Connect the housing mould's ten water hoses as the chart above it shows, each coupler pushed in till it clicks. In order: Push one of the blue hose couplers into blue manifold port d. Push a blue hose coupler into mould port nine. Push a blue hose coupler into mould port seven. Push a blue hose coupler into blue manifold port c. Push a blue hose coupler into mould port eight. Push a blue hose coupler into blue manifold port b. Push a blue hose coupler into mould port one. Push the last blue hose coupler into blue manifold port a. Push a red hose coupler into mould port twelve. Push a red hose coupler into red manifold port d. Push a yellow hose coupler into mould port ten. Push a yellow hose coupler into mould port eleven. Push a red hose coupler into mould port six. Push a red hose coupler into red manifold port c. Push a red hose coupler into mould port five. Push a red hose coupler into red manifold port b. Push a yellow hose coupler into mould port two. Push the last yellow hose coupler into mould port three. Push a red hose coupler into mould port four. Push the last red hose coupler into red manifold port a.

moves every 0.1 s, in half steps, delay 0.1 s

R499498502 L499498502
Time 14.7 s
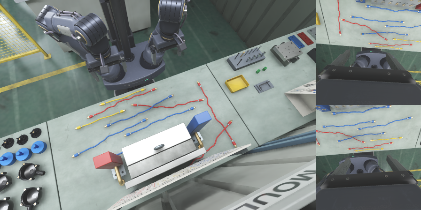C568 R454645344500600500408500461110e397617389 L513645366500600500408500461110e526617436

B497496500
B489486500
B479473500
B473465501
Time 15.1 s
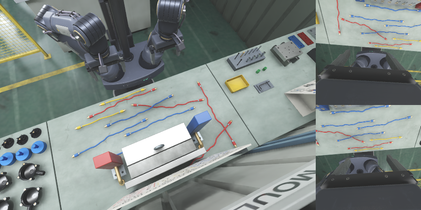C568 R451645345499600500408500461110e395617389 L510645367499600500408500461110e524617437

B474467501
B481476500
B491488500
hold
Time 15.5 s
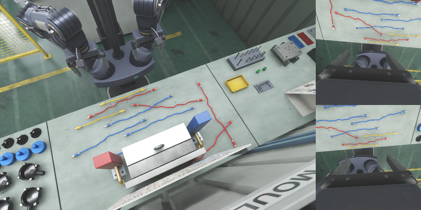C568 R434645350500600500408500461110e379617394 L492644371500600500408500461110e508617441

hold
R501500503
hold
hold
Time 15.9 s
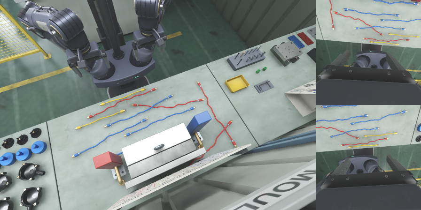C568 R435645349500600500408500461110e379617394 L494645371500600500408500461110e507617441

hold
hold
R499494502 L499494502
R499480504e500482500 L499480504e500482500
R499464504e500464500 L499464504e500464500
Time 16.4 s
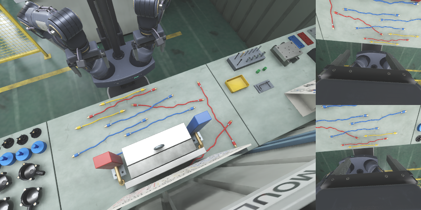C568 R435644349500600500408500461110e378617394 L494644371500600500408500461110e507617441

R499456502e498454499 L499456502e501454503
R499462502e500460500 L499464502e500460500
R499476502e500474500 L499476502e500474500
hold
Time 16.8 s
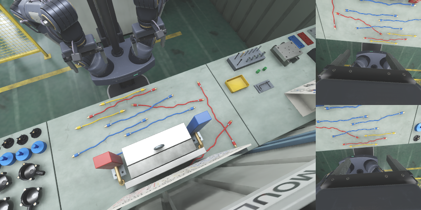C568 R435636349500600500408500461110e378609394 L494636371500600500408500461110e507609441

hold
hold
hold
R501510498498500499468 L503510499498500499468
R503524490494502498460 L506524494494498498460
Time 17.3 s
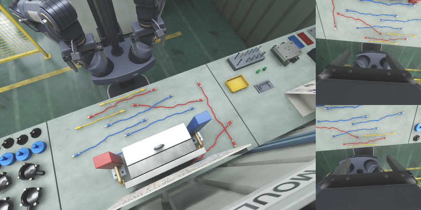C568 R435636349500600500408500461110e378608394 L494635371500600500408500461110e507608441

R506546481490502497460 L513548485491498495460
R511566472487504494460 L519566481487496494460
R513586464483506493460 L525586474485496493460
R514596460481506492460 L530596470481494492460
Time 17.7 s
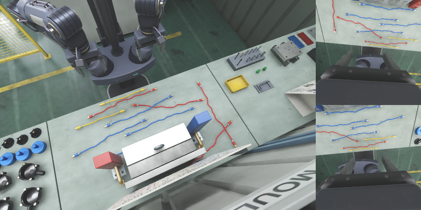C568 R436645345502600494407500463075e376608395 L496645368503600494409500460085e509608445

R514604456480504492466 L531604468480494492460
R515602457480504492500 L531602468480494492470
R515602457480506492500 L529602467480496492500
R515604457479506494500 L529604467480496490500
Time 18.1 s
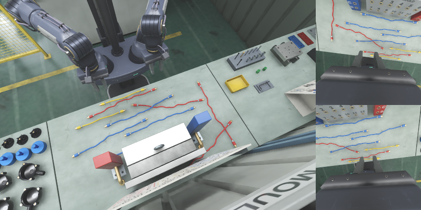C568 R439666336507598481406500466026e374608395 L503666361509598482410500456027e510609448

R514602456479506494500 L529602467480494490500
R515602457479506494500 L529602467480494490500
R516602455479506494500 L531602468480494490500
R515598457479504494500 L531598468482494490500
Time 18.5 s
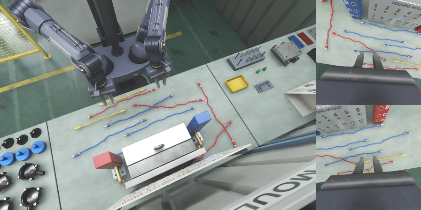C568 R442685328510594468405500470026e379608392 L508685354516594471412500453026e510609445

R514590462481504494500 L526592470484496491500
R512578468485504495500 L520578475485496493500
R509558478489504496500 L514556481487498494500
R504534487492502498500e542502492 L509532490
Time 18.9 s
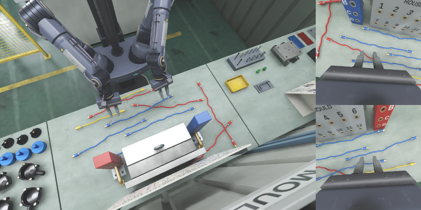C568 R446707318512588455404499473026e391609385 L515708347524589460414500449026e509610433

R502514494 L503514497
L502504501498500499500
hold
hold
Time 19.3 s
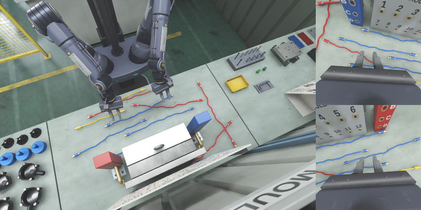C568 R447712316512587452403500474026e397609384 L516712345525587457414500449026e508610430

hold
hold
hold
R497498503
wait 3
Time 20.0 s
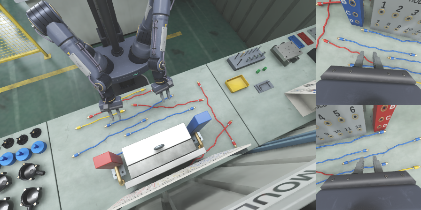C568 R446712316512587452403500474026e396609384 L516712345525587457414500449026e508610430

R501512484498498499489 L510510488498500499489
R503528463496496499486 L523526472499502497487
R507546437496494499500 L540546452497506497500
R510556421495492496500 L550558438495508496500
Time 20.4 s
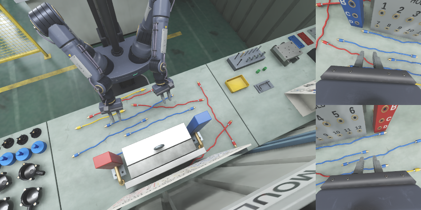C568 R447715313513586451404500473026e399610381 L518715343526586456414500450026e508611426

R510562413495492496500 L554564433494510498500
R508564413492490498500 L557564432494510498500
R508564413492490498500 L557562432492510498500
R508564414492490498500 L554562433493508496500
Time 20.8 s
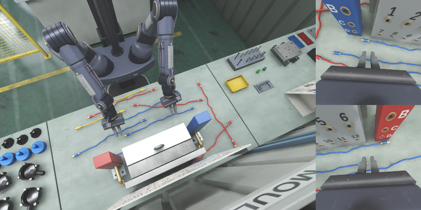C568 R449728295517584449405500467012e410619367 L529728329524585452411500455013e511620408

R508562421495492496500 L549562438495508496500
R508556433497494497500 L541558448496506499500
R509546457496496499500 L528546465496504499500
R508538475 L513538477
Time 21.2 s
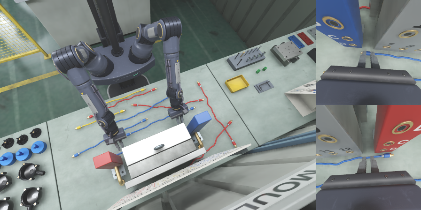C568 R451741278522582448407500462012e413632352 L540741316523583448408500460013e516632395

R507534483 L507534483
R507534483 L507534485
R506530487 L506530487
R502520494 L502520492
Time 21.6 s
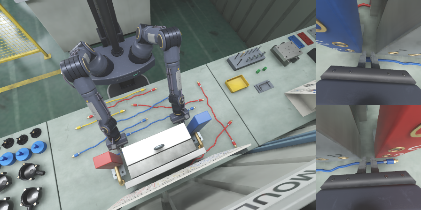C568 R453749273522582447408500461012e418639347 L542750311523582447408501461013e516639388

R495510509 L496510507
R490502524 L492502520
R486498538 L487498529
R483498543 L485498535
